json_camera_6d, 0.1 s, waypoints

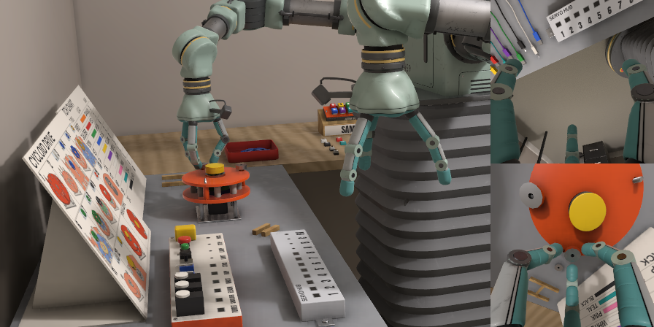R -95 -8 1710, 5 97 24, -97 10 -21, 32, tips 0 -24 146, 21 12 146, -21 12 146. L 199 15 1112, 6 97 24, -21 -22 95, 142, tips 0 82 147, 71 -41 147, -71 -41 147. Base. Camera 494, -6 -97 -23
{"right": {"position": [-0.095, -0.008, 1.710], "rotation": [0.230, 0.219, -0.948, -0.972, 0.103, -0.212], "gripper": 0.032, "thumb": [0.000, -0.024, 0.146], "index": [0.021, 0.012, 0.146], "middle": [-0.021, 0.012, 0.146]}, "left": {"position": [0.199, 0.015, 1.112], "rotation": [-0.977, 0.103, -0.189, -0.207, -0.219, 0.953], "gripper": 0.142, "thumb": [0.000, 0.082, 0.147], "index": [0.071, -0.041, 0.147], "middle": [-0.071, -0.041, 0.147]}, "base": [0.000, 0.000, 0.000]}

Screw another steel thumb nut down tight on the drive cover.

{"right": {"position": [-0.095, -0.007, 1.709], "rotation": [0.231, 0.219, -0.948, -0.972, 0.104, -0.212], "gripper": 0.031, "thumb": [0.000, -0.024, 0.147], "index": [0.020, 0.012, 0.146], "middle": [-0.021, 0.011, 0.147]}, "left": {"position": [0.199, 0.015, 1.112], "rotation": [-0.977, 0.102, -0.189, -0.207, -0.218, 0.954], "gripper": 0.142, "thumb": [0.000, 0.082, 0.147], "index": [0.071, -0.041, 0.147], "middle": [-0.071, -0.041, 0.147]}, "base": [-0.001, 0.000, 0.000]}
